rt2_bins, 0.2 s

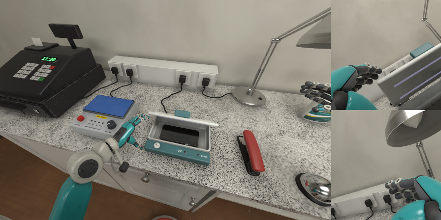R 374 -230 269, 22 96 -15, 97 -20 13, 63, tips 10 -8 81, 14 69 82, 3 70 83, -8 70 80, -19 69 68. L 302 133 115, 55 -51 -66, -77 -1 -64, 63, tips 10 16 77, 14 -78 77, 3 -78 78, -8 -79 76, -18 -76 62. Camera 109 19 424, 69 17 -70, 24 -97 0

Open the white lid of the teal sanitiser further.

0 128 128 128 128 128 128 0 128 128 128 128 128 128 128 128 128 128 128 128 128 128 128 131 123 125 128 128 128 0 128 125 129 128 130 129 128 130 129 128 130 130 128 130 130
